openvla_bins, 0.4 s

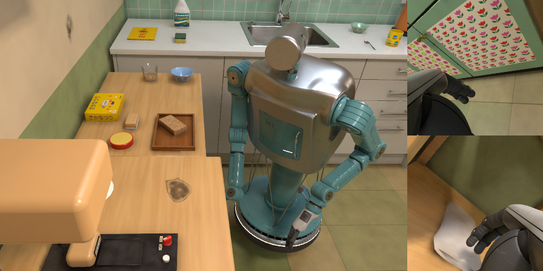R -34 350 1535, -41 66 63, -85 -52 -1, 36, tips 15 21 124, 24 73 125, 7 73 125. L 381 419 1288, -3 82 58, 68 -40 61, 96, tips 15 12 123, 21 -106 124, 4 -106 125. Camera 1519, 3 -82 -58

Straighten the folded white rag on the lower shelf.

146 80 136 126 113 106 131 128 123 128 128 133 128 128 133 128 128 128 128 128 128 128 255 128 128 128 128 128 128 128 128 128
